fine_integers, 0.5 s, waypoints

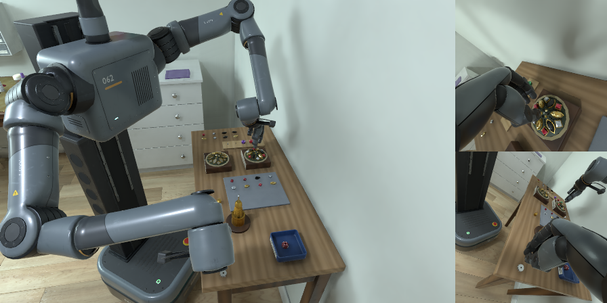R 510 -208 854, 0 0 -100, -40 92 0, 0, tips 17 43 122, 24 53 124, 6 49 124, -14 43 56. L 419 313 850, 0 -1 -100, 13 -99 1, 21, tips 17 -28 124, 25 -66 125, 6 -65 124, -13 -40 66. Base. Camera 709 -512 1441, -37 72 -59, 89 45 0
51011,-20776,85377,-6344,30764,-45,0,1676,4309,12238,2398,5254,12428,560,4890,12365,-1353,4252,5629,41874,31337,84971,31291,2006,42,2097,1711,-2818,12383,2522,-6582,12482,560,-6550,12435,-1309,-4004,6643,0,0,0

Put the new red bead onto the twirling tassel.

50998,-20801,85380,-6346,30763,-50,0,1886,5566,11719,2303,4518,12141,560,4350,12092,-1343,4256,5620,35848,40299,84086,30298,8217,62,2144,1701,-2823,12386,2485,-6590,12479,560,-6555,12432,-1332,-4030,6615,1,-1,-1
